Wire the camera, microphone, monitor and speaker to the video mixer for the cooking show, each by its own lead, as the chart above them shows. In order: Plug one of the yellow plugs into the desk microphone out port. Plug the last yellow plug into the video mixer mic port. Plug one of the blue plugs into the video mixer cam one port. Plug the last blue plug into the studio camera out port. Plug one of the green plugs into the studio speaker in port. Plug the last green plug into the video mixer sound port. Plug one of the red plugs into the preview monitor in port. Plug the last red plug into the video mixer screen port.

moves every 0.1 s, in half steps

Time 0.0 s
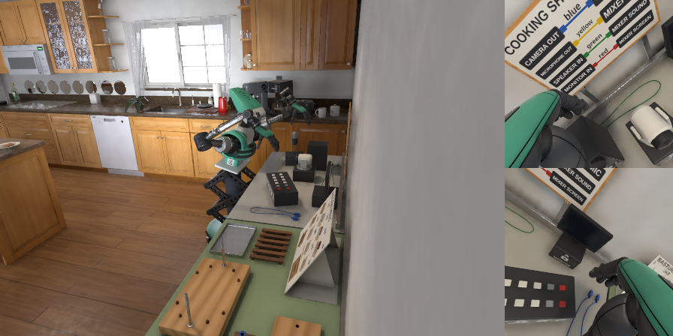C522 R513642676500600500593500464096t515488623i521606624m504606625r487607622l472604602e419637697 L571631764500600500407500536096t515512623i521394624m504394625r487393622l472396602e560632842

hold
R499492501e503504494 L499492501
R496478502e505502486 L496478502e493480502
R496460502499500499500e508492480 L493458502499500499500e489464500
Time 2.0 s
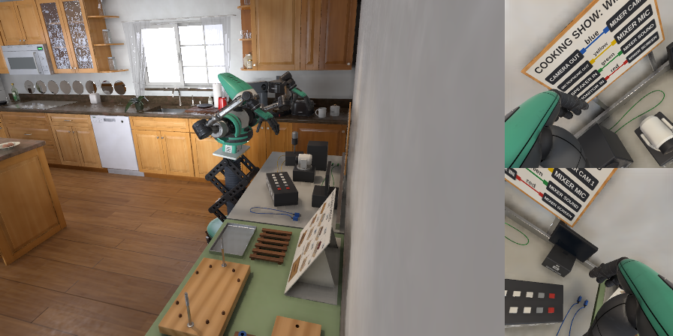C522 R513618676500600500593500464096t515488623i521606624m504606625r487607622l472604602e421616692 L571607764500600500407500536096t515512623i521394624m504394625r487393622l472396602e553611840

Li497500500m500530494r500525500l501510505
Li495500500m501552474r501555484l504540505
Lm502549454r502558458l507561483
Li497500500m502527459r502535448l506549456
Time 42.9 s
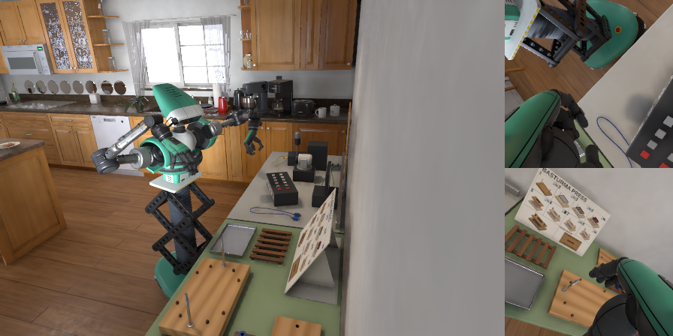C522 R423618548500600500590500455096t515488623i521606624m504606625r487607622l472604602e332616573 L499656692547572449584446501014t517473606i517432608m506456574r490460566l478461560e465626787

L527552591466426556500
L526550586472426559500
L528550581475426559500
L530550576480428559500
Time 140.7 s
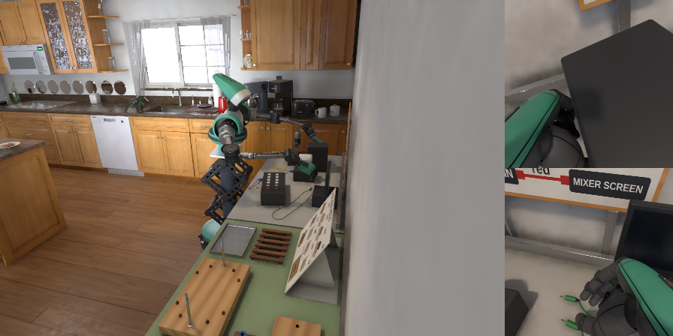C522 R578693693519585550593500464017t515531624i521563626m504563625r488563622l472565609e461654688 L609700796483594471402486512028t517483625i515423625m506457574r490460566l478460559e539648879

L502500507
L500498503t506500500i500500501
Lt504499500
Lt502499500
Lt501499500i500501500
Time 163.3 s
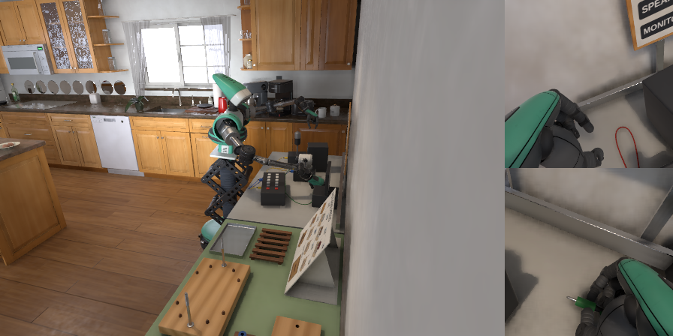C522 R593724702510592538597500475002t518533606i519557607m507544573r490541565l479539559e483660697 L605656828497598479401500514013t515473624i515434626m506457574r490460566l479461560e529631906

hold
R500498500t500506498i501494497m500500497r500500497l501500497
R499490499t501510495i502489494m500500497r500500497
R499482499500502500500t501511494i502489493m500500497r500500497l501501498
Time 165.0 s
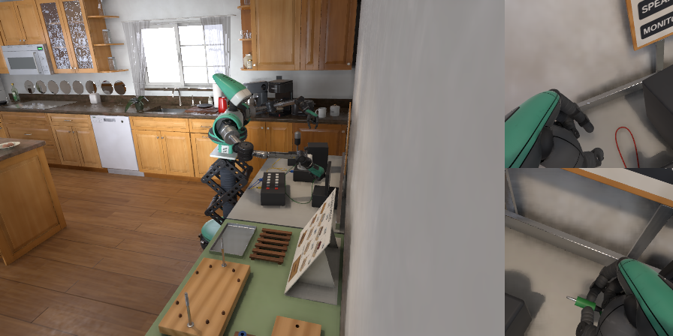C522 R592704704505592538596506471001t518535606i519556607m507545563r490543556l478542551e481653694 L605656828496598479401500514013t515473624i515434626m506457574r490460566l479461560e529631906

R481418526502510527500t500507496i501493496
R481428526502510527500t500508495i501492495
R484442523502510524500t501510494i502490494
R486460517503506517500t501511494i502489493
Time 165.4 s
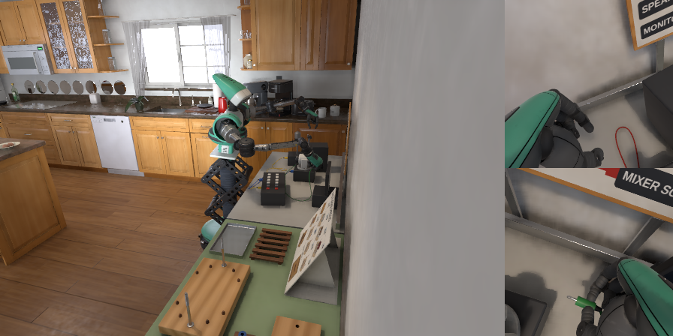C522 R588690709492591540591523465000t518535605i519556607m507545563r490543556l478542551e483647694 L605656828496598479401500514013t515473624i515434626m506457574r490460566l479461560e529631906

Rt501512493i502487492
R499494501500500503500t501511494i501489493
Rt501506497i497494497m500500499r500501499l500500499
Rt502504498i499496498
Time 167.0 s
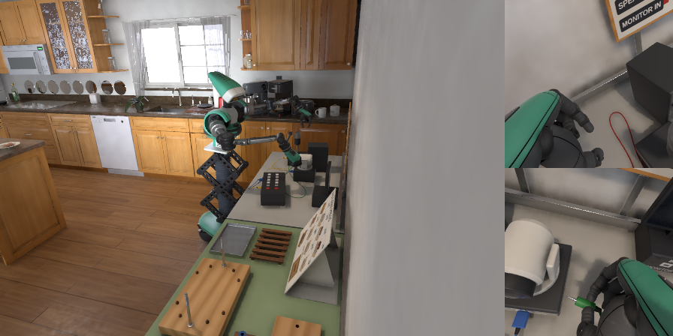C522 R555689723497591541583525450000t517535606i519556608m507545562r490543555l478542550e453646722 L592656837493598480405500531013t515473624i515434626m506457574r490460566l479461560e530631925

B476538471
B480531476
B485524482
B490515489
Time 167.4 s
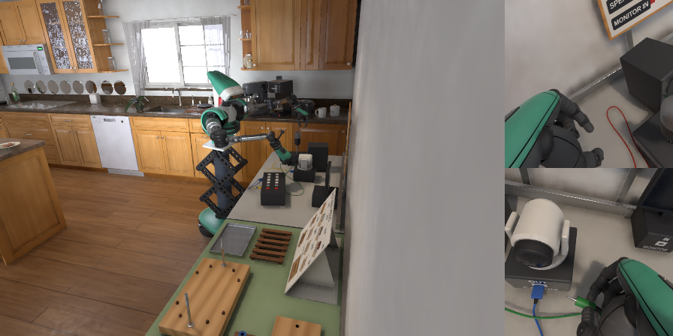C522 R543689730500591541580525445000t517535606i519556608m507545562r490543555l478542550e441646737 L588656842492598480407500537013t515473624i515434626m506457574r490460566l479461560e532631933

hold
hold
hold
hold
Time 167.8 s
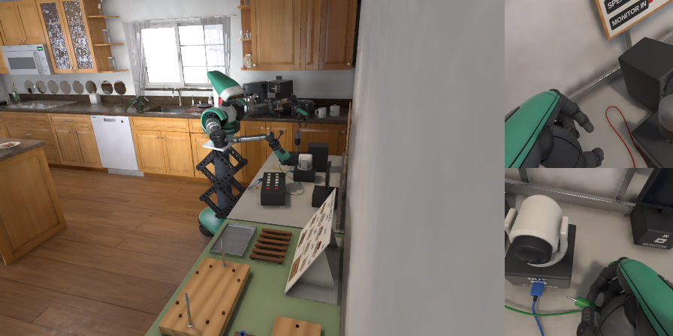C522 R543690729500591541580525445000t517535606i519556608m507545562r490543555l478542550e439646739 L587656841492598481407499537013t515473624i515434626m506457574r490460566l479461560e532631934

hold
R496498507
R489508523499506501500
R479518543500514503500
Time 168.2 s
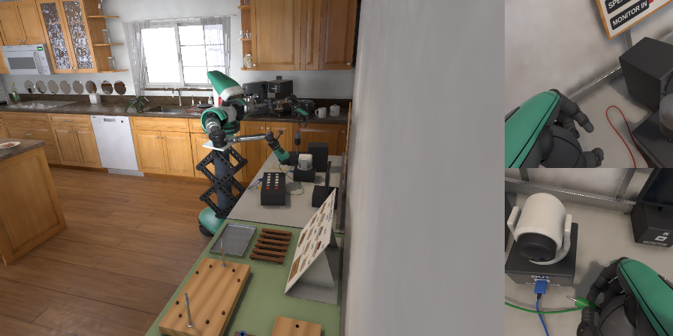C522 R542691733501591541578525443000t517535606i519556608m507545562r490543555l478542550e438646738 L587656841492598480407500537013t515473624i515434626m506457574r490460566l479461560e532631935

R461524565500522506500
R441526574500528506500i501492496m500500501l501500501
R418524569499532504500t501509496i502490495
R401522555500536503500t501511495i502489494
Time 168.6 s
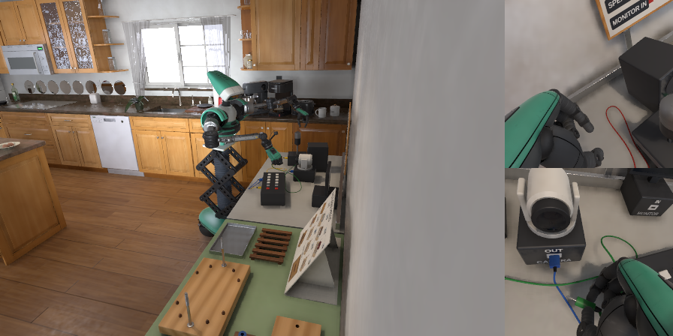C522 R529696746507592539564526428000t517535606i519555608m507545563r490543556l478542551e426646736 L588656841492598480407499537013t515473624i515434626m506457574r490460566l479461560e532631934

R389516527501536501500t502512494i503488493
R385512502501534501500t502514492i503487491
R392506466501532501500t502515491i503485490
R401504442501532501500
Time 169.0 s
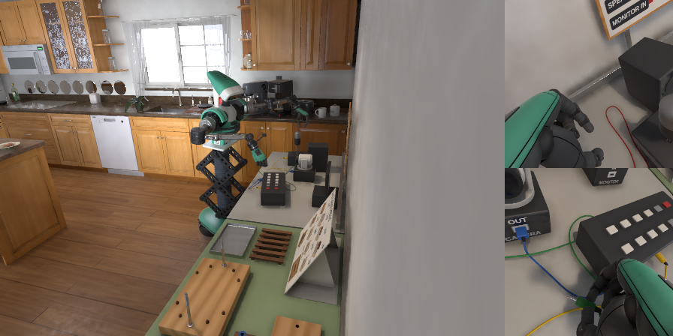C522 R507698744516592537544527414000t518535606i519555608m507545563r490543556l478542551e405639737 L587656841492598480407500537013t515473624i515434626m506457574r490460566l479461560e532631934

R409504422501530501500t502515492
R417506413501528501500t501511494i502489493
R431504402500528500500t501506497i501493496m500500499
R443502394497528500500e462484517
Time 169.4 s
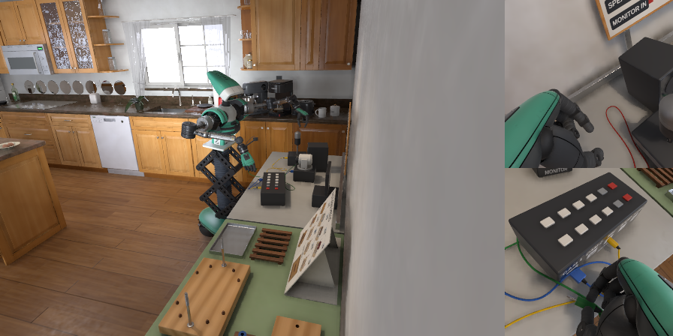C522 R491699726524591533526527407000t518535606i519555608m507545562r490543556l478542551e390631742 L587656841492598480407500537013t515473624i515434626m506457574r490460566l479461560e532631934

R457500388496528499500
R467502386496528499500
R473508386496528499500
R480512387496526499500t501508496i501492495m500500501
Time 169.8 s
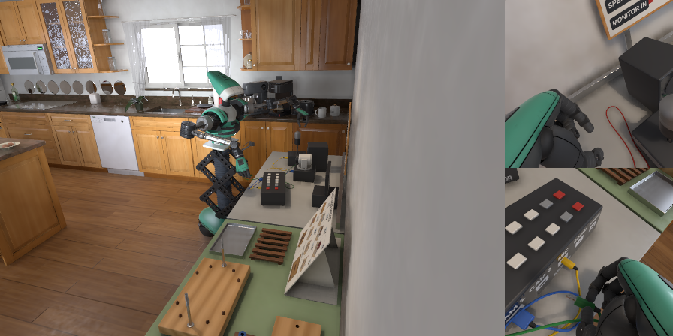C522 R485700702531592526507524403000t518535606i519555608m507545562r490543556l478542551e389630742 L587656841492598480407500537013t515473624i515434626m506457574r490460566l479461560e532631934

R488518387494524500500t500510495i501490494
R500524390494522500500t501512494i502489493
R516538405494520500500t501513493i503488492
R529550426494518500500t501514492i503486491
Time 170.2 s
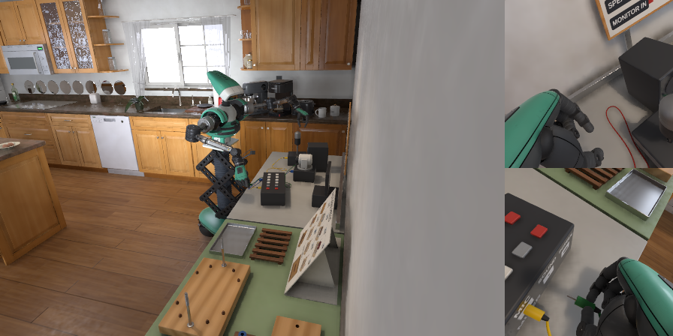C522 R486706681534592519493522403000t518535606i519555608m507545563r490543556l478542551e397635739 L587656841492598480407500537013t515473624i515434626m506457574r490460566l479461560e532631934

R534552455496514502500t501515492i503486490
R528542477
R517524491499504501500t502515492
Rt501513493i502487491
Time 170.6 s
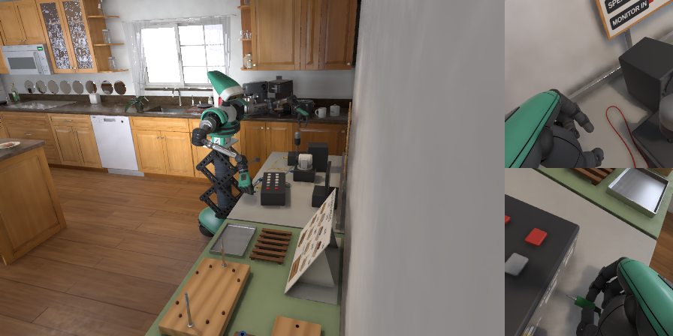C522 R490714676534593516488521403000t518535606i519555608m507545563r490543556l478542551e406641737 L587656841492598481407500537013t515473624i515434626m506457574r490460566l479461560e532631934

R501500501t501508496i501491494m500500499
Rt501506497i501493496
R501500501499500499500
hold
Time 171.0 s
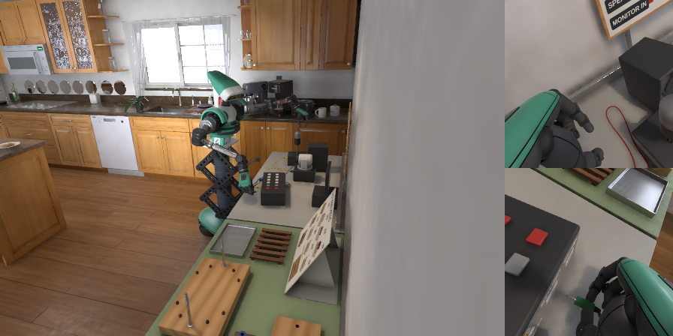C522 R490714676534593515488521403000t518535606i519555608m507545562r490543556l478542551e406642737 L587656841492598480407500537013t515473624i515434626m506457574r490460566l479461560e532631934

Rt500507497
hold
hold
hold
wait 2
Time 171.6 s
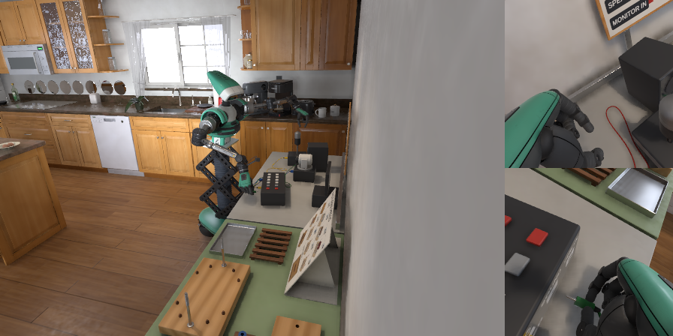C522 R490714676534593515488521403000t518535606i520555608m507545562r490543556l478542551e406642737 L587656841492598480407500537013t515473624i515434626m506457574r490460566l479461560e532631934

R506500500502498513500
R513500501504498525500
R523498502502498524500i501492495m500500501
R523498502
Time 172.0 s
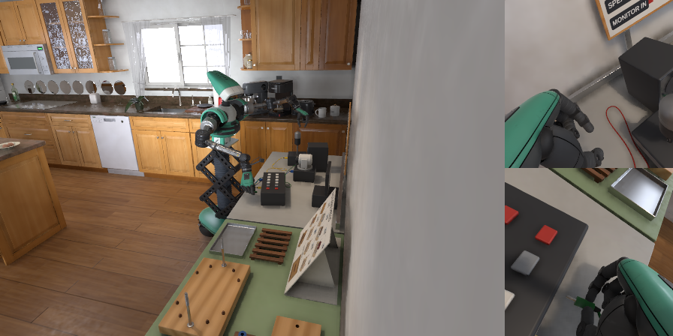C522 R492714676523596517486521403001t518535606i520555608m507545562r490543556l478542551e413644736 L587656841492598481407500537013t515473624i515434626m506457574r490460566l479461560e532631934

R518500501500500506500t501507497i500493496
R511498500
R511498500
R510498498
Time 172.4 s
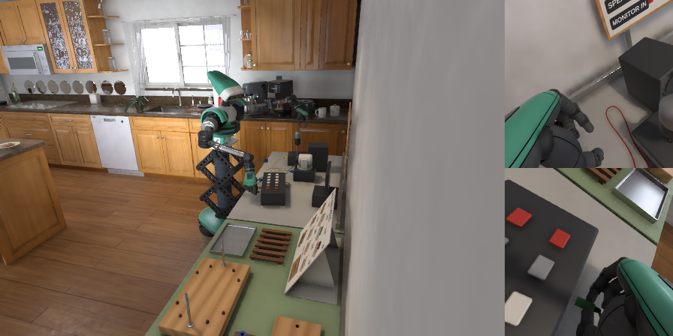C522 R495714676520596517486520403001t518535606i519555608m507545563r490543556l478542551e417645736 L587656841492598480407500537013t515473624i515434626m506457574r490460566l479461560e532631934

R510500501t501508496i502492495
Rt502509496i502491494
Rt502511495i502489493
R507500501t503512494i502488492
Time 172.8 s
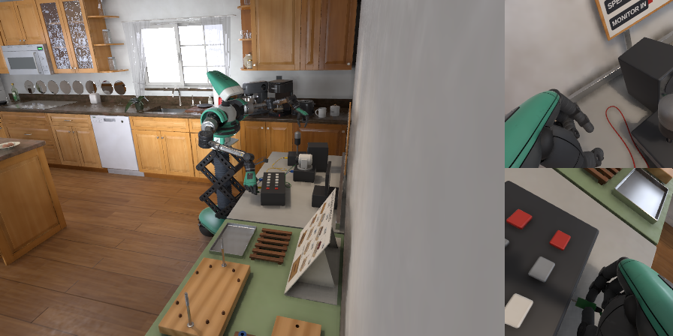C522 R495714676520596517485520403000t517535606i520555608m507545563r490543556l478542551e417646736 L587656841492598480407500537013t515473624i515434626m506457574r490460566l479461560e532631934

Rt503514493i502486491
Rt504515491i501485489
hold
Ri503486490
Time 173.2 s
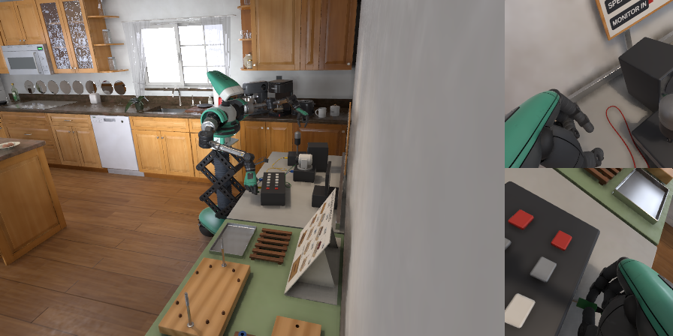C522 R496714676520596517485520403000t516535606i519555608m507545563r490543556l478542551e417646736 L587656841492598480407500537013t515473624i515434626m506457574r490460566l479461560e532631934

R504500501t504515492
R489500503
R473502502
R472502501t503513493i503487491
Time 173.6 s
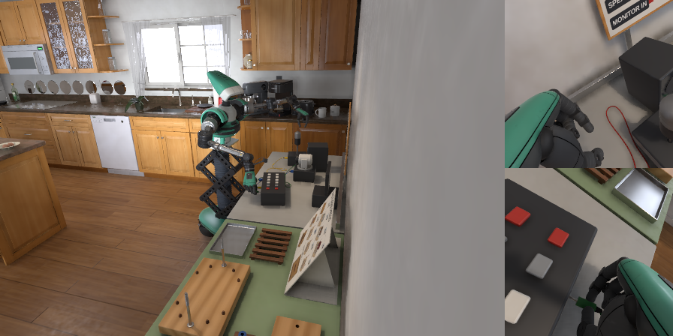C522 R494714676520596517486520403000t517535606i519555608m507545563r490543556l478542551e415645736 L588656841492598480407499537013t515473624i515434626m506457574r490460566l479461560e532631934

Rt502509496i501491494m500500499
Rt502506498i502493496
hold
hold
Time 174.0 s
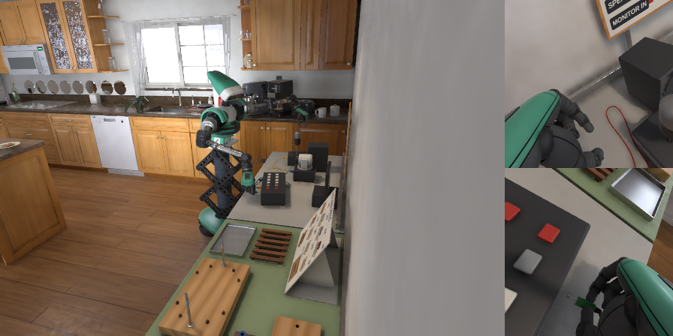C522 R492714676520596517486520403001t518535606i520555608m507545562r490543556l478542551e413644736 L587656841492598480407500537013t515473624i515434626m506457574r490460566l479461560e532631934

Rt501507497i501493495
hold
R500498500500498494500
R504496498498496487500
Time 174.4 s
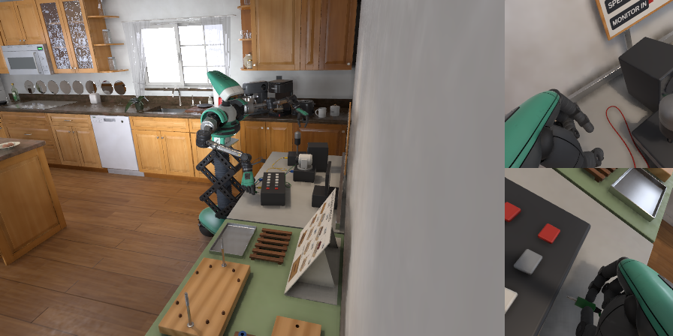C522 R492714676521596517486520403001t518535606i520555608m507545562r490543556l478542551e413644736 L587656841492598480407500537013t515473624i515434626m506457574r490460566l479461560e532631934

R508496497500496486500
R511496497500496489500
R511498497
R513500498
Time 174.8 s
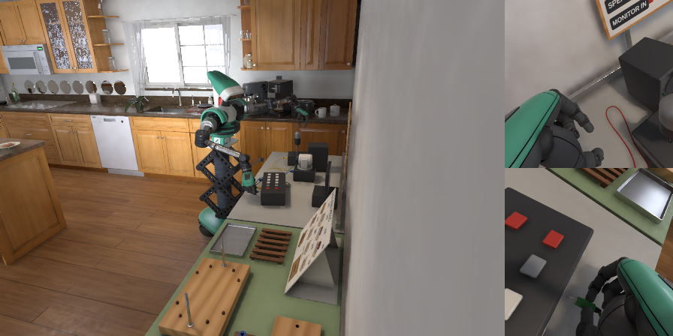C522 R494713676528594517491521403001t518535606i520555608m507545562r490543556l478542551e412644736 L587656841492598480407500537013t515473624i515434626m506457574r490460566l479461560e532631934

R511498500
R511498500
R508498500
hold
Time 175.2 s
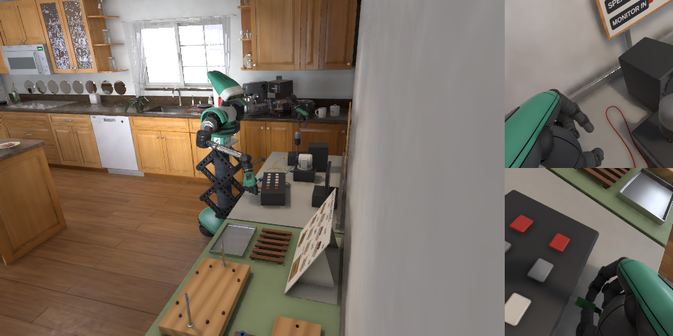C522 R496714676528594518490521403001t518535606i520556608m507545562r490543556l478542551e414645736 L587656841492598481407500537013t515473624i515434626m506457574r490460566l479461560e532631934

R503498500t502508496i501491494m500500501
Rt502510495i501490493
Rt502512494i501488492
Rt502513494i502487492
